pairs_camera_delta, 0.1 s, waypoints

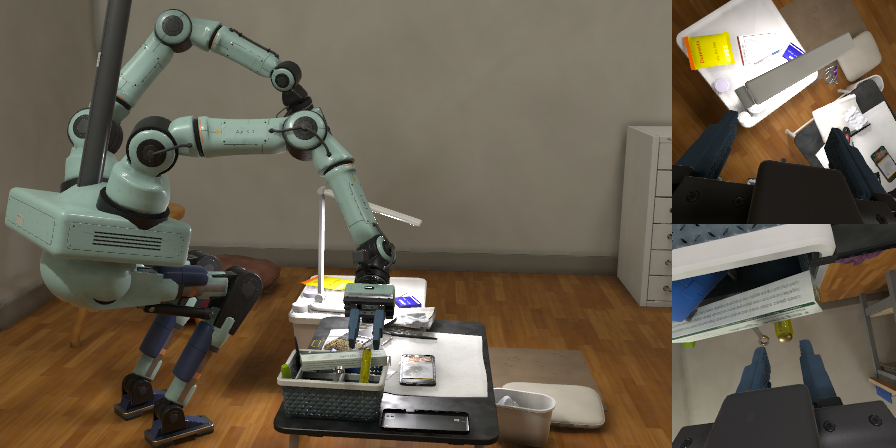R 52 213 1436, -13 66 -74, 99 2 -15, 33. L -37 -182 2043, 40 85 35, 58 6 -81, 94. Camera 914, -1 -98 -21

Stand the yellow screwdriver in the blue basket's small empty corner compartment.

R: position x=+5 y=-75 z=+24 rotation rx=+0.0 ry=+0.1 rz=+0.1 grip=+40 | L: position x=+0 y=+0 z=+0 rotation rx=-0.1 ry=-0.1 rz=+0.3 grip=+1
